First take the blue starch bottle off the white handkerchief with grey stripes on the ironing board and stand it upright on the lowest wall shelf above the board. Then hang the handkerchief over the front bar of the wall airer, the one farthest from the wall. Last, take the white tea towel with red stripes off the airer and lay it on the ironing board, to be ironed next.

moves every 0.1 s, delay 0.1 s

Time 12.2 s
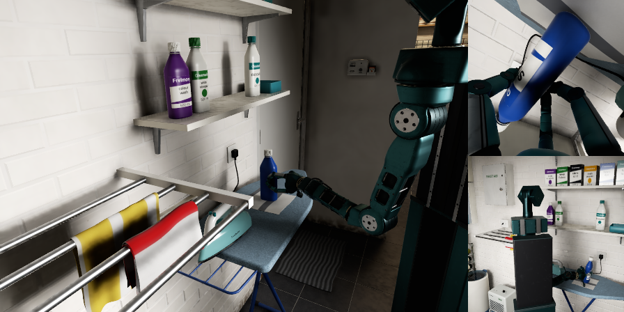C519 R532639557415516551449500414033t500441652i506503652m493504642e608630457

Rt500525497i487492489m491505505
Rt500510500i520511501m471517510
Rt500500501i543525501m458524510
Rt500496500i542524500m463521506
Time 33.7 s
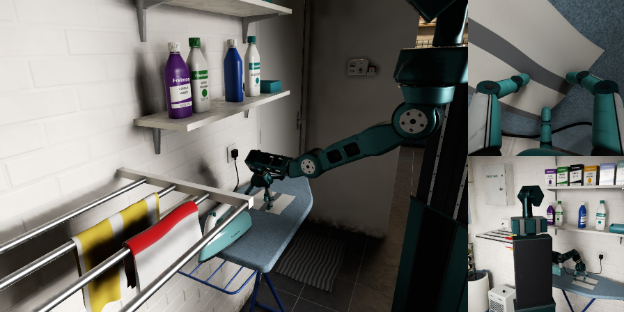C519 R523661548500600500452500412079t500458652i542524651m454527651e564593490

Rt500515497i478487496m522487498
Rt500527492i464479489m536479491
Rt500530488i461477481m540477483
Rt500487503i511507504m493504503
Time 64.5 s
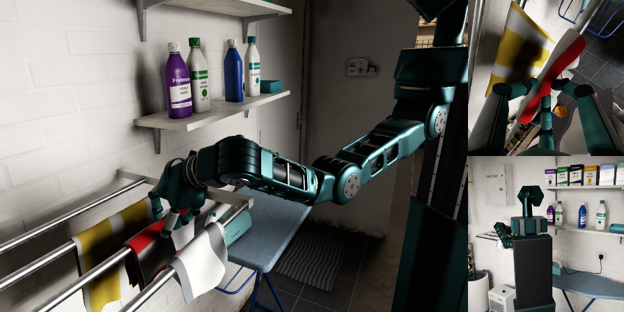C519 R461584383457587525575550456022t500476654i515509653m485508653e549567396

hold
hold
hold
hold
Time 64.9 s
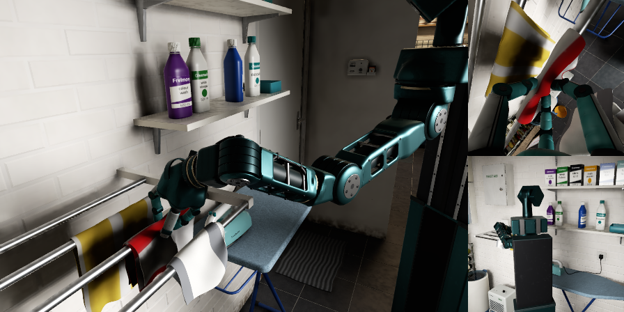C519 R461584383457587525575550456022t500476654i515508653m486508652e549567396

hold
hold
hold
hold
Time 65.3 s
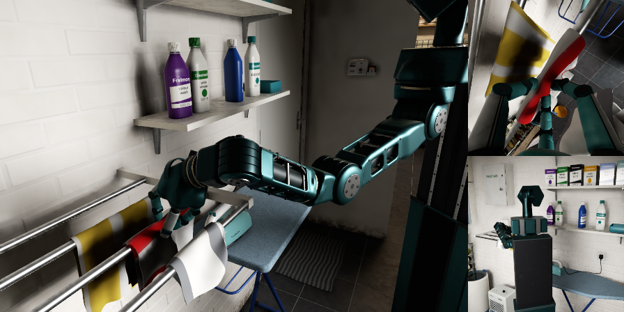C519 R461584383457587525575550456022t500476654i515508653m486508652e549567396

R499498500
R500495500t500519493i482490490m518490490
R501493500t500521491i479488487m521488488
R501493500t500520491
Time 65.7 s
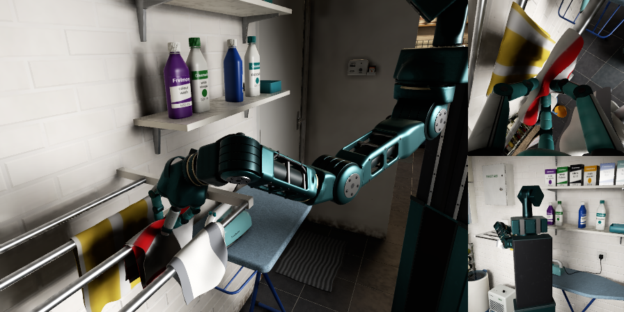C519 R461582383457587525575550456014t500479653i512507652m490506651e549566395

R500496500
R499494500t500511494
R501487499
R502481499
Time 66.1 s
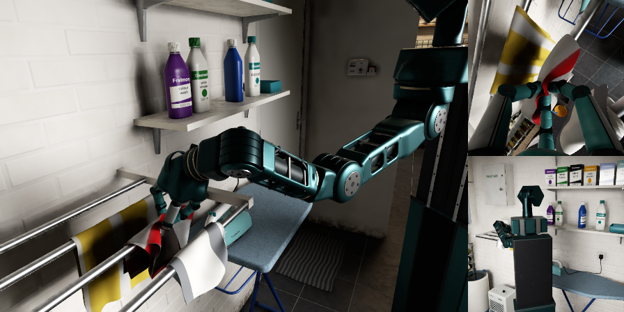C519 R461579383457587525575549456005t500486650i509505650m492504650e549565395

R502476500
R502473501
R500468503
R499464504
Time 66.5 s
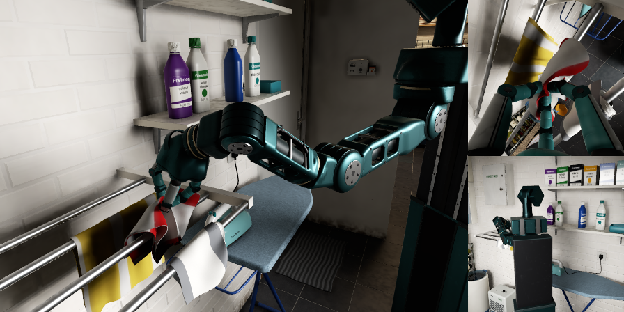C519 R462568383457587525575550456005t500487650i509505650m492504650e548559394

R499461505
R499461506
R500465505
R500472503
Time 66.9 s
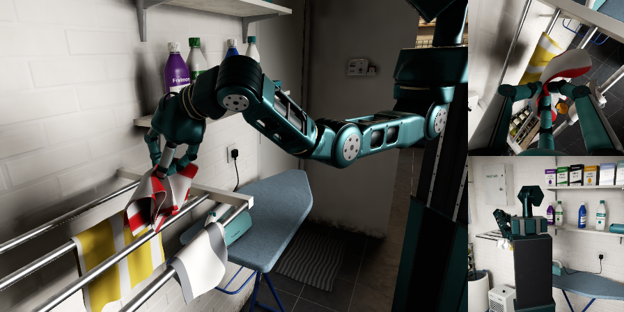C519 R462552385457587525575550456005t500487650i509505650m493504650e546546394

R500484502
hold
hold
hold
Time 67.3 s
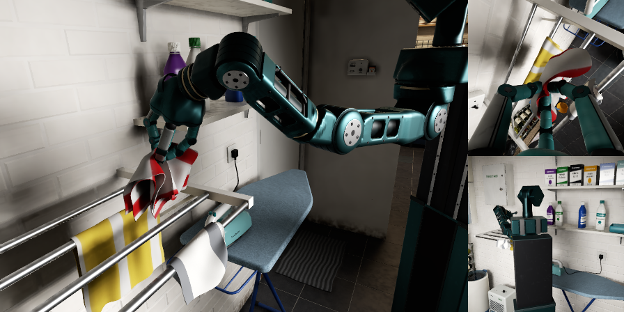C519 R462546386457587525575550456005t500487650i509505650m493504650e546539395

hold
hold
hold
hold
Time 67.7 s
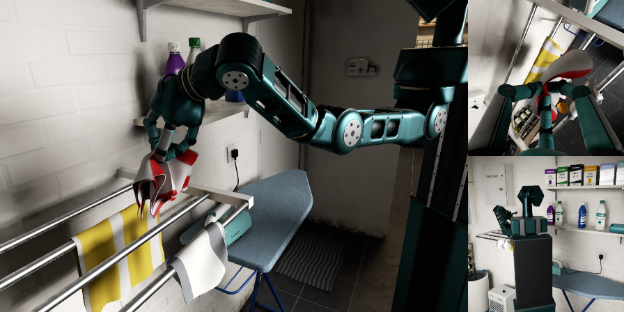C519 R462546386457587525575550456005t500487650i509505650m493504650e546539395

hold
hold
hold
hold
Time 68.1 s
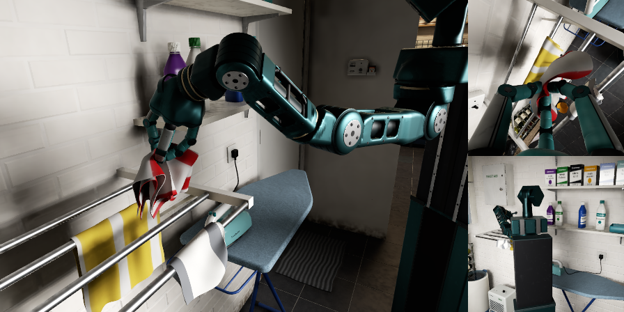C519 R462546386457587525575550456005t500487650i509505650m493504650e546539395

R500495511500503501500
R500491524498506503500
R501487538497510505500
R504485547497512505500
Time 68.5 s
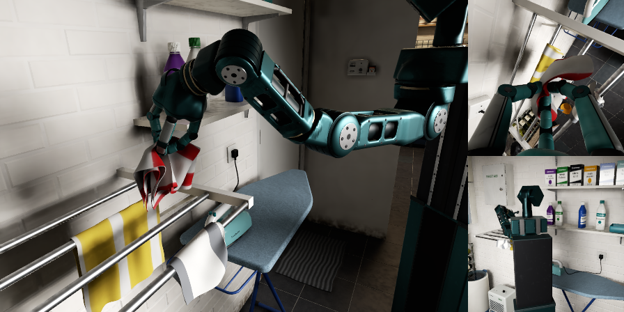C519 R462543392456586526570551450005t500487650i509505650m493504650e545541396

R508485551497513505500
R511486551497514505500
R515490549497515505500
R519493549497515505500
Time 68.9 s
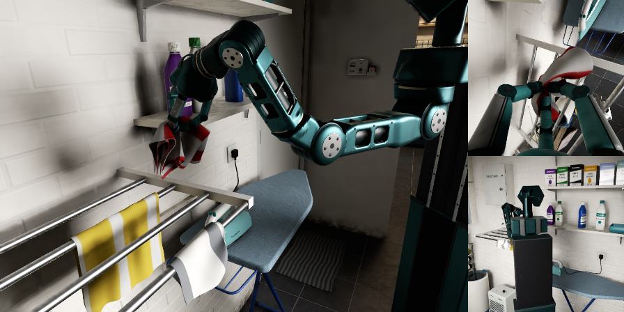C519 R466537415455583531554554435005t500487650i509505650m493504650e541547403

R522497549498514504500
R524500548498514504500
R525504547498514503500
R525506546498514503500
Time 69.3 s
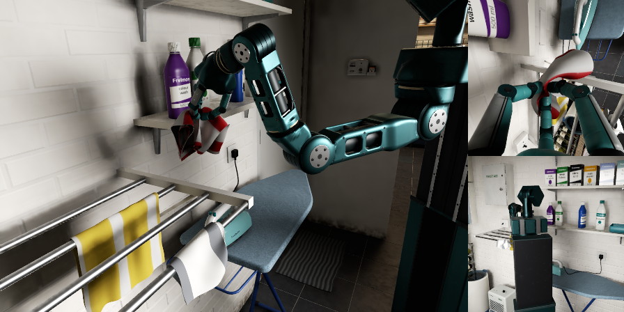C519 R476536436456582537535554423005t500487650i509505650m493504650e538555411

R526509546498514502500
R526512546498514502500
R525514545499513502500
R524516544499513502500
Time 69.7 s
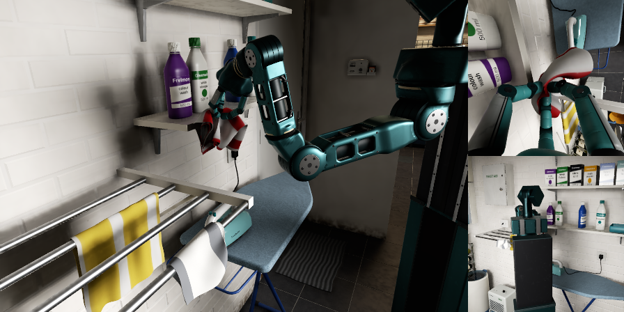C519 R488540456460581543516552416005t500487650i509505650m493504650e536564421

R523519544498513502500
R522521544498513502500
R521523543498512502500
R520525542498512502500
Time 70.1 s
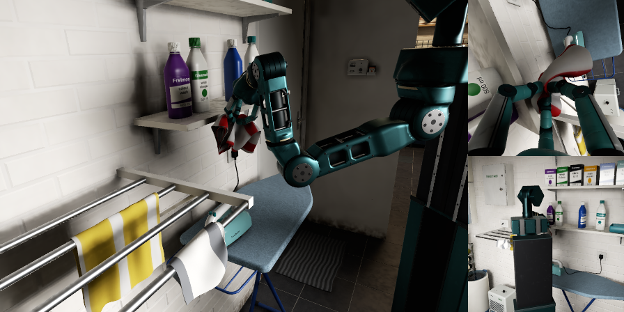C519 R499549475465581547498550413005t500487650i509505650m493504650e537573433

R519527542497512502500
R518529541497511502500i483490490
R516531540498511502500
R514533539498511503500
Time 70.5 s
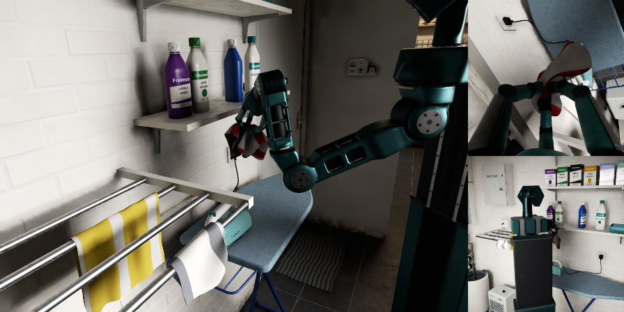C519 R508562493471582549481546413005t500487650i509505650m493504650e541584446

R512535538497510503500t500511495m515491490
R511537536496510503500
R509540534496510503500
R507542532496509503500t500511494
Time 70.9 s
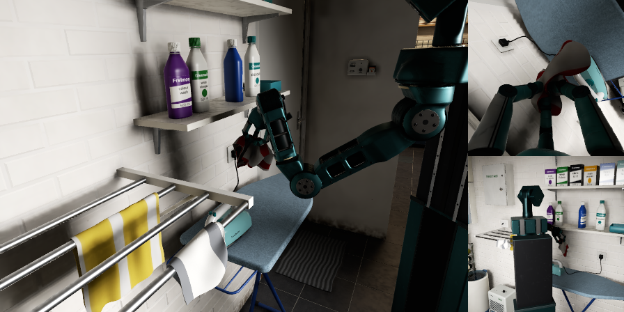C519 R513578510474583550466540415005t500487650i510506650m493504650e549595458

R505544528496509503500
R503547523496509504500i482490489
R500549518495508505500
R498551514495508505500
